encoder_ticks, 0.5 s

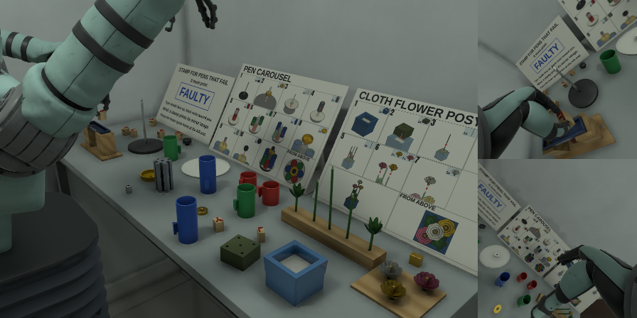R joints 145 60 -85 102 -112 107 -141, 452 -66 432, 0 0 -100, 100 0 0, 81, tips 13 -10 103, 18 89 104, 3 89 105. L joints 109 119 -108 139 -140 69 -128, 401 396 145, -1 0 -100, -95 -31 1, 7, tips 13 -25 104, 13 -51 105, 5 -38 53. Torso joints 194. Base. Camera -44 -880 530, 56 73 -39, 79 -61 -1
3698,2729,1081,3210,774,3260,448,81,13,-10,103,18,89,104,3,89,105,3293,3407,822,3632,460,2830,594,7,13,-25,104,13,-51,105,5,-38,53,194,0,0,2048

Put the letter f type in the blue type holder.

3697,2730,1081,3211,773,3259,449,81,13,-10,103,18,89,104,3,89,105,3247,3427,787,3577,580,2609,416,0,14,-34,101,15,-42,102,5,-37,54,194,0,0,2048
